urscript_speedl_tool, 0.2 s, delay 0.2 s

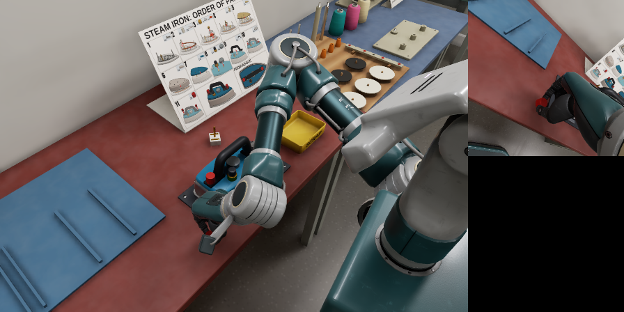R -49 656 395, 0 100 0, -75 0 66, 6, tips 19 32 124, 16 60 125, 7 45 62, -10 44 56, -22 42 50. Base. Camera 707, 0 72 69, 100 0 0

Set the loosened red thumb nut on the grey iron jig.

speedl(in_tool([-0.002, -0.001, 0.012, 0.00, 0.00, 0.00]), a=5)
rq_move(255)
set_thumb([-0.005, -0.004, 0.005])
set_index([0.000, 0.000, 0.000])
set_middle([0.000, 0.000, 0.000])
set_ring([0.000, 0.000, 0.000])
set_little([0.000, 0.000, 0.000])
set_base([0.000, 0.000, 0.00])
